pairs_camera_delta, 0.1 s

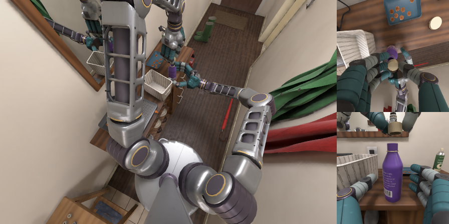R 47 -328 1147, -91 -39 16, 42 -84 35, 116, tips 0 -73 232, 37 71 234, 0 71 234, -37 71 234. L 36 -403 1000, 0 38 93, 64 -71 29, 33, tips 0 32 232, 37 -24 235, 0 -29 235, -37 -24 234. Camera 1018, 0 -39 -92

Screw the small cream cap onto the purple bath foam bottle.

R: position x=-4 y=-2 z=+1 rotation rx=+0.0 ry=+0.1 rz=+0.2 grip=+1 thumb thumb_x=+0 thumb_y=-1 thumb_z=+0 index index_x=+0 index_y=+0 index_z=+0 middle middle_x=+0 middle_y=+0 middle_z=+0 ring ring_x=+0 ring_y=+0 ring_z=+0 | L: position x=-1 y=+6 z=-3 rotation rx=-0.6 ry=-1.5 rz=-3.7 grip=-15 thumb thumb_x=+0 thumb_y=-3 thumb_z=-1 index index_x=+0 index_y=+0 index_z=+0 middle middle_x=+0 middle_y=+6 middle_z=-2 ring ring_x=+0 ring_y=-1 ring_z=+0
